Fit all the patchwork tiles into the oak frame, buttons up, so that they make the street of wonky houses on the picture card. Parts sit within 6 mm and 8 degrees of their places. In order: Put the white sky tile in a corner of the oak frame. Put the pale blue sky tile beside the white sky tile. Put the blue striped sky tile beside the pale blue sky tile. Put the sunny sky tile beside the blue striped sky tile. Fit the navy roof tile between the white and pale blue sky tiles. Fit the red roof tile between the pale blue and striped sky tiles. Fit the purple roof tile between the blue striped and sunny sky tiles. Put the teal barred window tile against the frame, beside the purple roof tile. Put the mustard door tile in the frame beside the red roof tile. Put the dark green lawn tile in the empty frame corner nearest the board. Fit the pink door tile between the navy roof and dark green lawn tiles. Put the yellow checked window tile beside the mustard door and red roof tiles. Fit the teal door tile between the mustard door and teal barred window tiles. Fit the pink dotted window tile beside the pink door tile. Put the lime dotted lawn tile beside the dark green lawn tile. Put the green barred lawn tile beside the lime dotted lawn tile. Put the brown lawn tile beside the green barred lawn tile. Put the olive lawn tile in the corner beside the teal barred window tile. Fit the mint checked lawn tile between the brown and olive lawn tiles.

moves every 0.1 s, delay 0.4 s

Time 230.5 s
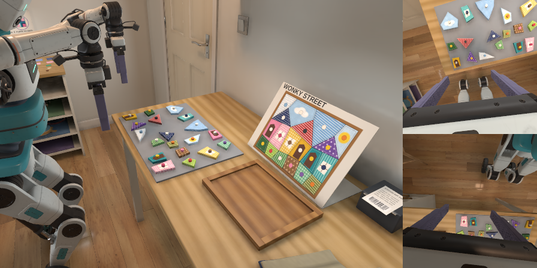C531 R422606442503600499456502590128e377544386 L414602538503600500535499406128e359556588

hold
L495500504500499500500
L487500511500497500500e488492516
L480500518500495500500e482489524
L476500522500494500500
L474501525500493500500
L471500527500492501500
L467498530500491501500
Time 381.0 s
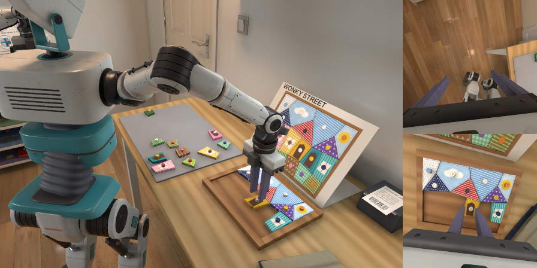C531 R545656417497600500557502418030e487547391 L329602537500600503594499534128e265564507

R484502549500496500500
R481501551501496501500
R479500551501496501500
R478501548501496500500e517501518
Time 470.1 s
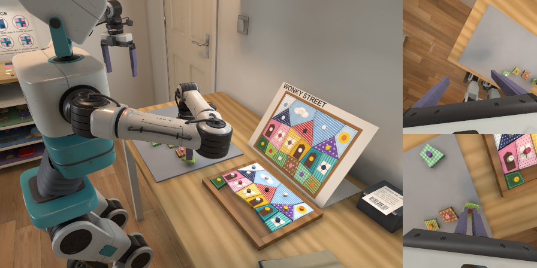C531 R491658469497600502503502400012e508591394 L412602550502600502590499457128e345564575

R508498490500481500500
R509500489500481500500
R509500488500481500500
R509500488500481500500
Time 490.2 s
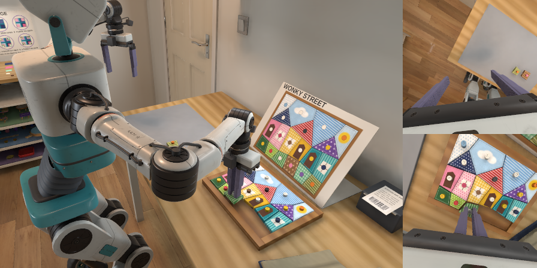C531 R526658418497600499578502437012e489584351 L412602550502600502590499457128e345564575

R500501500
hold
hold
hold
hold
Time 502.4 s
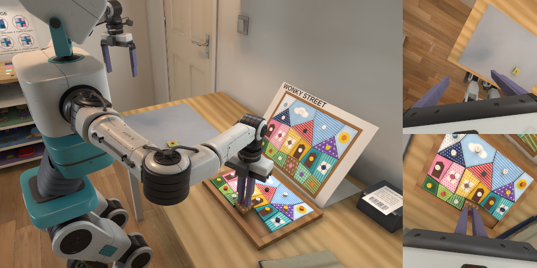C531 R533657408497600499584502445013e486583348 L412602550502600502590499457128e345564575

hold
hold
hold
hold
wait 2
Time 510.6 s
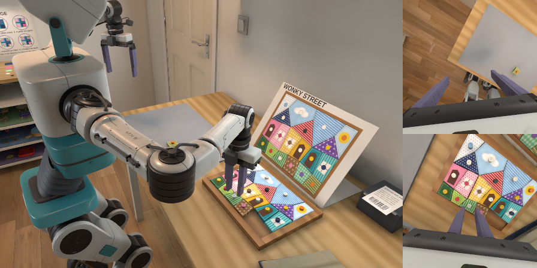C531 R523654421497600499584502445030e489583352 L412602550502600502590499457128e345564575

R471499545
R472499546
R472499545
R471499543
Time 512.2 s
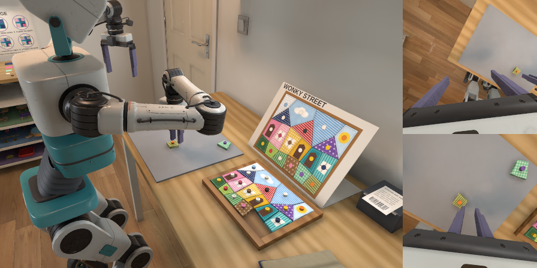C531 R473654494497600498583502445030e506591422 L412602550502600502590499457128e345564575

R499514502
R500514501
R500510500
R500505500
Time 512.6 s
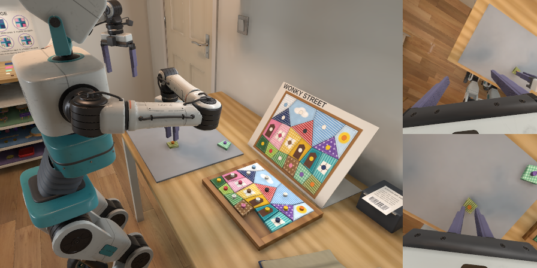C531 R468657500497600498583502445030e504593431 L412602550502600502590499457128e345564575

R500503500
R501502500
R501501500
hold
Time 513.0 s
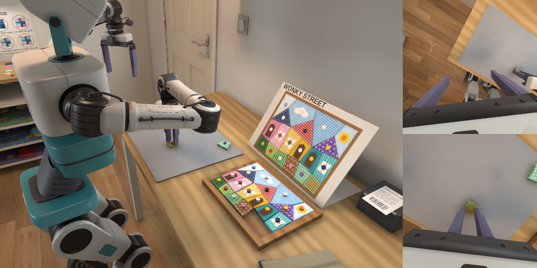C531 R468662500497600499583502445030e503595431 L412602550502600502590499457128e345564575

hold
R500501500
hold
R500501500
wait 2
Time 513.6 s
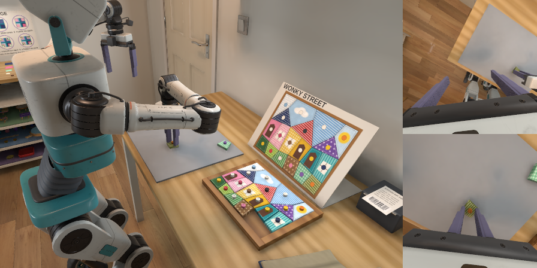C531 R468662500497600499583502445030e503596431 L412602550502600502590499457128e345564575

hold
R500500500500500500470
hold
hold
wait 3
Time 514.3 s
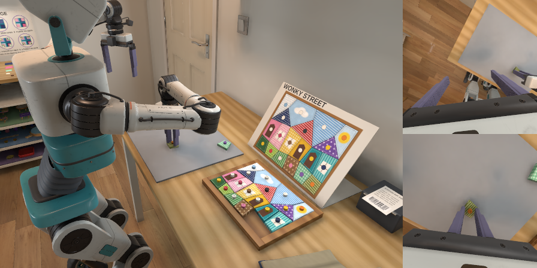C531 R468663500497600499583502445030e503596431 L412602550502600502590499457128e345564575

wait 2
R500492500
R501484499
R502482497500499500500
R503483495500497500500
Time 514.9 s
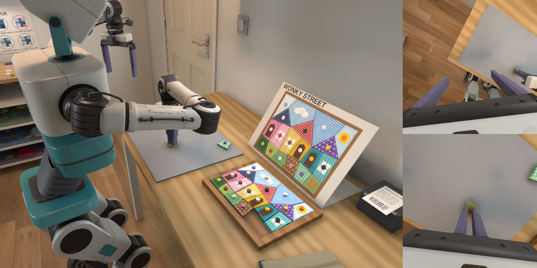C531 R468663500497600499583502445013e503596431 L412602550502600502590499457128e345564575

R506486489499493500500
R511490483499490500500
R517493475500487500500
R522495467500484500500
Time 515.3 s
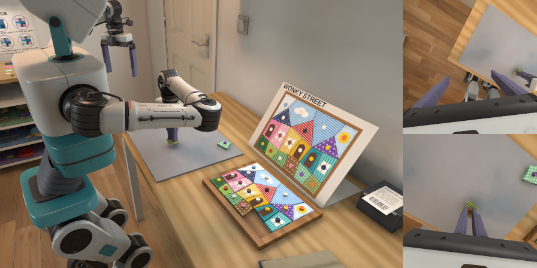C531 R469657499497600499584502446013e504593430 L412602550502600502590499457128e345564575

R526498461500483500500
R528500458499484500500
R528500456499484500500
R528499456499484500500
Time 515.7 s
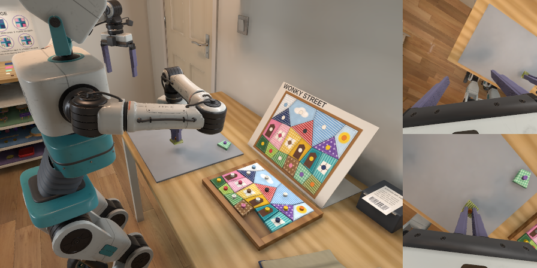C531 R475652490497600499592502461013e507591422 L412602550502600502590499457128e345564575

R528499455499484500500
R529500454499484500500
R530502454499483500500
R531503456499483500500
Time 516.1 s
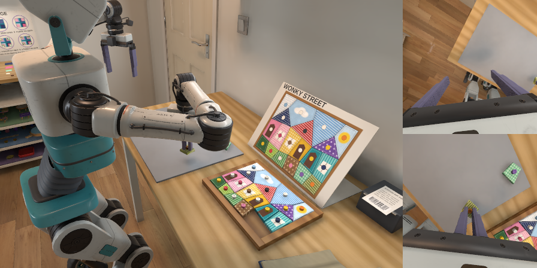C531 R486652471498600498599502485013e509589400 L412602550502600502590499457128e345564575

R531501457500484500500
R530499457500484500500
R529500456499483500500
R528501455499483500500
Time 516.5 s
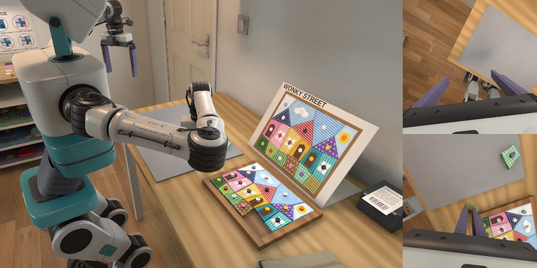C531 R499652451498600497599502510013e504587377 L412602550502600502590499457128e345564575

R528500455500483500500
R529498456500484499500
R529498457499484499500
R528499458499483500500
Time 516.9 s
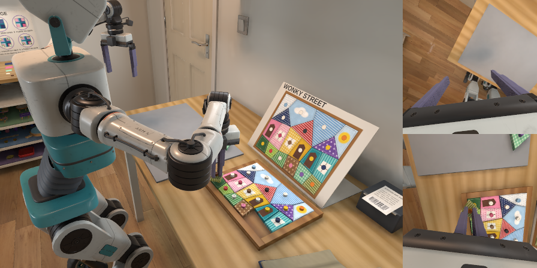C531 R512652431498600497594503534013e496585360 L412602550502600502590499457128e345564575

R528501458500483500500
R528502458500483499500
R526502461499483499500
R522503466499484500500
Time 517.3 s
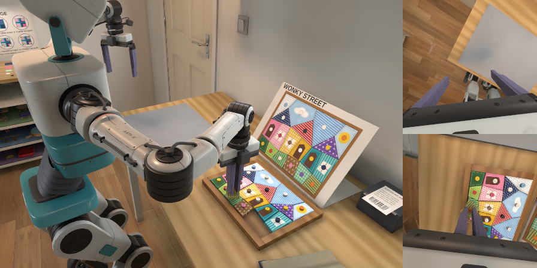C531 R525652411499600497583502556013e487582349 L412602550502600502590499457128e345564575

R517504473499486500500
R513505479500488499500
R509505487500491499500
R505505493500495500500
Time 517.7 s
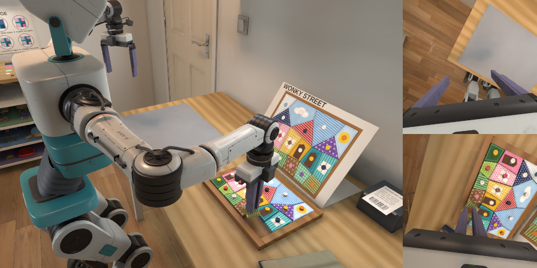C531 R536653393500600497566502575013e482581345 L412602550502600502590499457128e345564575

R502504497499498500500
R500504499
R499505500
R500505500
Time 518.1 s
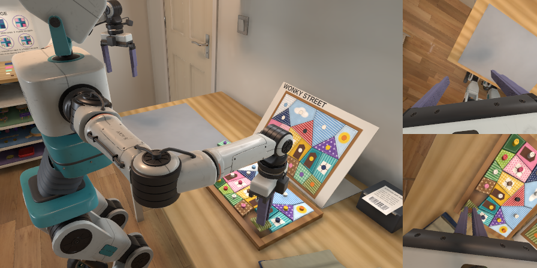C531 R542655384501600497553502585013e482581344 L412602550502600502590499457128e345564575

R500503500
R500502500
hold
R500501500
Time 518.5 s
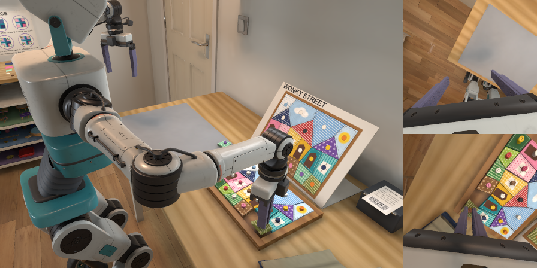C531 R542657384501600496552503585013e482581345 L412602550502600502590499457128e345564575

hold
hold
hold
hold
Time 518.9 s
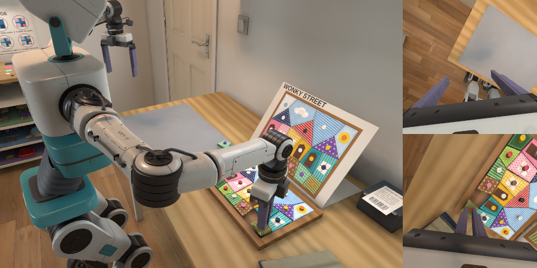C531 R542658384501600496552503585013e482581345 L412602550502600502590499457128e345564575

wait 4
R500500501500499500500
R500501501
R500501501500499500500
hold
R500500500500499500500
hold
hold
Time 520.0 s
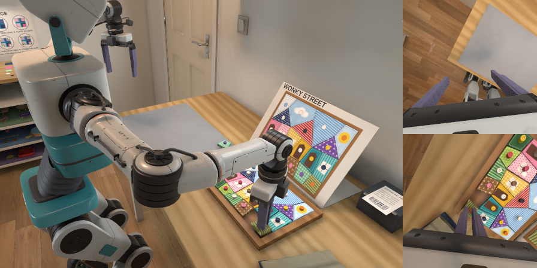C531 R542658384501600496551503586013e482581345 L412602550502600502590499457128e345564575

hold
R500499500
hold
hold
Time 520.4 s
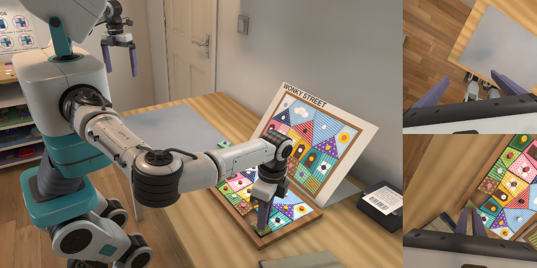C531 R542658384501600496550503586013e482581345 L412602550502600502590499457128e345564575

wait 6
R500501500
R501502500
R500502500
hold
hold
R500501500
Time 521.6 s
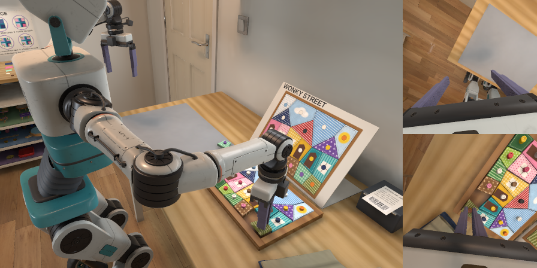C531 R542658384501600496550503586013e482581345 L412602550502600502590499457128e345564575

R500502500
R500502500
R500502500
R500502500
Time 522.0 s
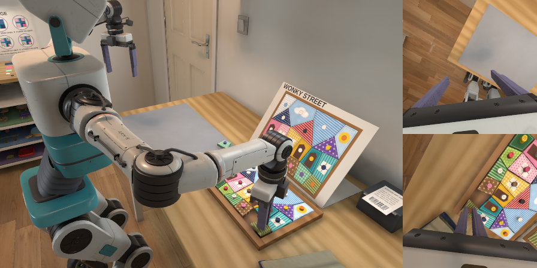C531 R542658384501600496550503586013e482581345 L412602550502600502590499457128e345564575

R500502500
hold
R500501500
R501502500
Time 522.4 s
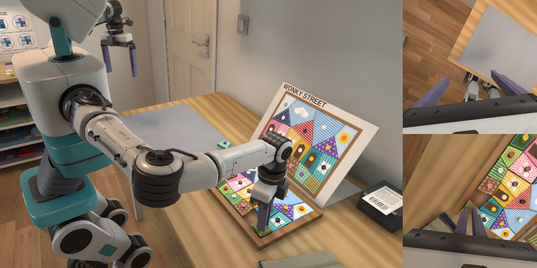C531 R542659384501600496550503586013e482581345 L412602550502600502590499457128e345564575

hold
R500501500
R500501499
R500501499
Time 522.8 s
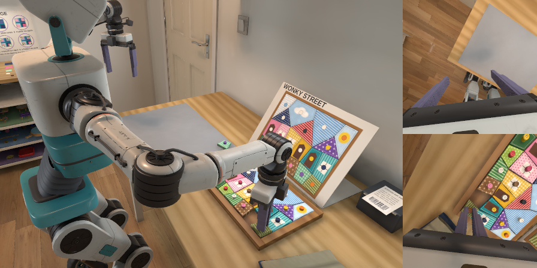C531 R542660384501600496550503586013e482581345 L412602550502600502590499457128e345564575

hold
hold
hold
hold
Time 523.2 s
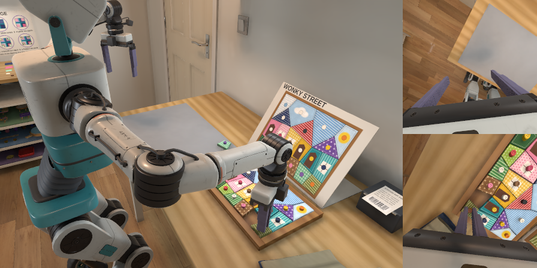C531 R542661384501600496550503586013e482581345 L412602550502600502590499457128e345564575

hold
hold
hold
hold
R500500500500500500517
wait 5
R500494499
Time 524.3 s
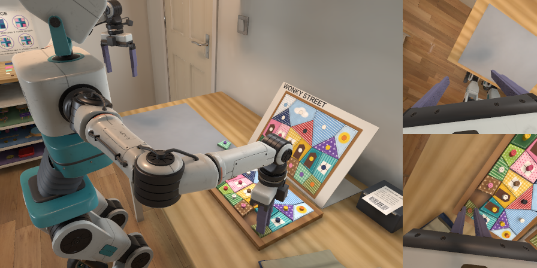C531 R542661384501600496550503586029e482581345 L412602550502600502590499457128e345564575

R500488499
R499485503
R498487508
R497491516
R496495524
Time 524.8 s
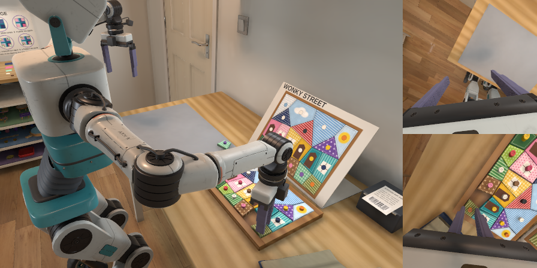C531 R542659384501600496550503586030e482581345 L412602550502600502590499457128e345564575

R494498533500499500500
R493499542
R493499548
R492500552
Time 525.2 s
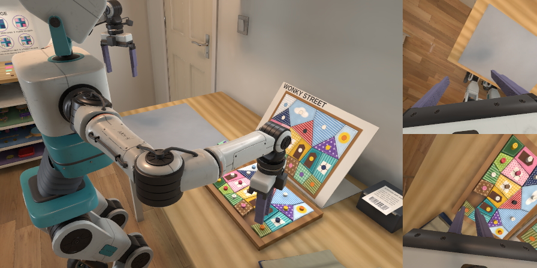C531 R541654389501600497550502586030e483581345 L412602550502600502590499457128e345564575

R492500554
R491499555
R491499555e521505533
R491499554
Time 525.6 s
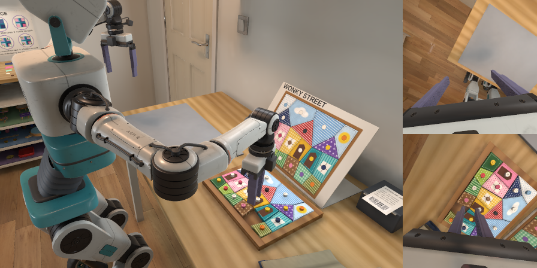C531 R538653408501600496550503587030e489584352 L412602550502600502590499457128e345564575

R491499554
R491498554501499500500
R491499555
R492501556
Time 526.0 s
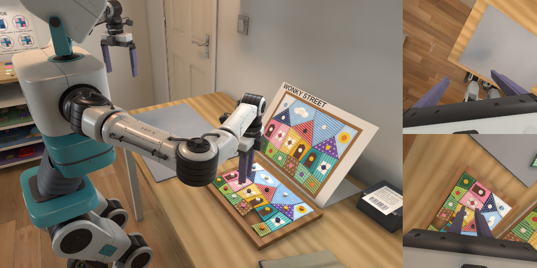C531 R534653432501600496550503587030e499587366 L412602550502600502590499457128e345564575

R491502555
R491502554
R490501553
R490500553
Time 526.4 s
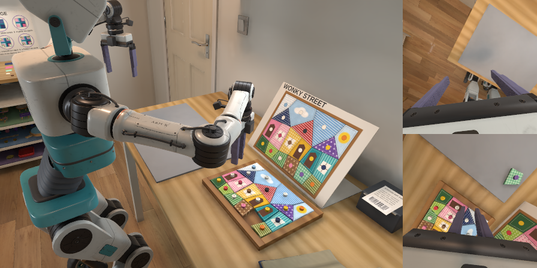C531 R529653459501600497549503587030e507590390 L412602550502600502590499457128e345563575

R491499547
R493499538
R496502527
R497505519
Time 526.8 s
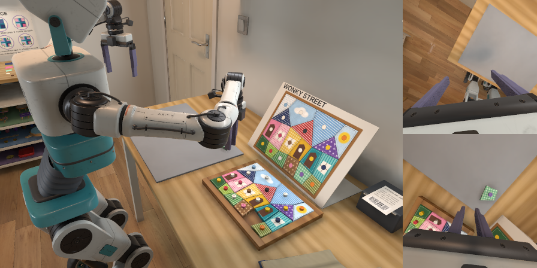C531 R525653483501600496549503587030e508591412 L412602550502600502590499457128e345563575

R498510511500499500500
R499513505
R500515501
R500514500
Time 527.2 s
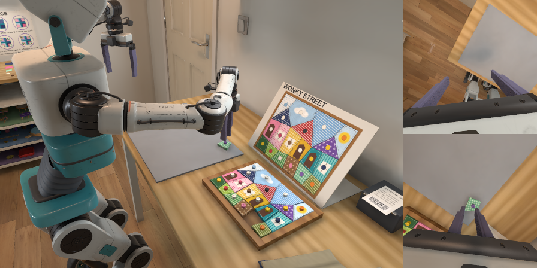C531 R522654496501600497549503587030e506591425 L412602550502600502590499457128e345563575

R500511500
R501507501
R501504500
R500503500
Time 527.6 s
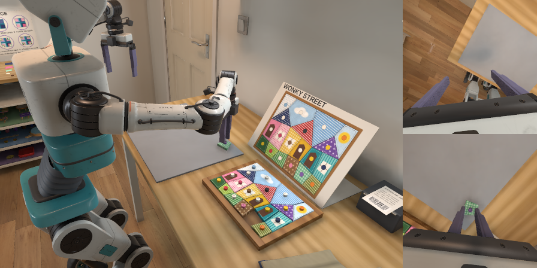C531 R522660497501600496548503588030e505593426 L412602550502600502590499457128e345563575

hold
hold
hold
R500500500500500500470
